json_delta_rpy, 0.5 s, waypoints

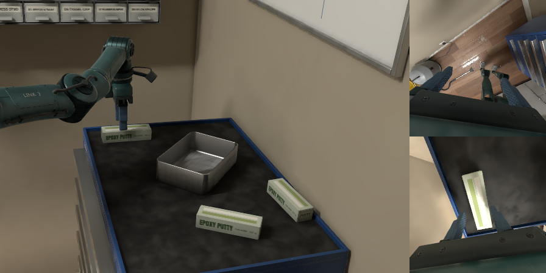R 644 -185 1012, 2 -1 -100, -71 -70 0, 56. L 399 318 1194, 0 0 -100, 0 -100 0, 110. Camera -445 -947 1608, 82 38 -43, 45 -89 7

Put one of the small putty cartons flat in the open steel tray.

{"right": {"position": {"x": -5.4, "y": -2.0, "z": -11.7}, "rotation": {"roll": 0.7, "pitch": 0.8, "yaw": 0.0}}, "left": {"position": {"x": 0.0, "y": 0.2, "z": 0.0}}}
